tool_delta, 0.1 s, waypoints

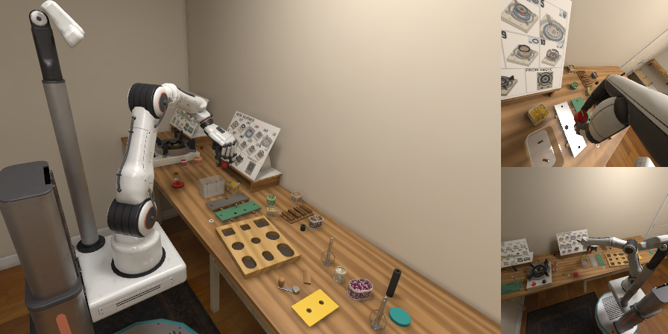R -98 544 1244, 0 100 0, 95 0 -32, 14, tips 22 42 176, 22 90 178, 9 64 89, -14 60 80, -31 59 72. Base. Camera 748, 2 41 91, 100 -5 0

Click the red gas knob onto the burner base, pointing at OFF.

R513447500501500499486t502521494i503482494m500500500r500500500l501500500 B500500500
